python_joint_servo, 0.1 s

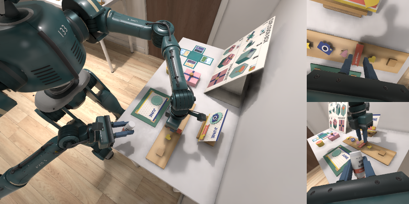R joints 17 44 -48 135 24 -44 20, 389 -29 104, 58 70 -42, 77 -64 0, 29. L joints 83 21 -94 73 86 -82 53, 537 94 51, 0 0 -100, 0 -100 0, 32. Torso joints 364. Base. Camera 589 -162 634, -28 46 -84, 86 50 -2
right.servo_j([0.304, 0.760, -0.836, 2.361, 0.424, -0.772, 0.356])
right.gripper.move(0.029)
left.servo_j([1.448, 0.361, -1.635, 1.282, 1.493, -1.439, 0.933])
left.gripper.move(0.032)
torso.move(0.364)
base.move(0.000, 0.000, 0.000)

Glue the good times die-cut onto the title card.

right.gripper.move(0.027)
left.servo_j([1.444, 0.362, -1.636, 1.281, 1.490, -1.435, 0.932])
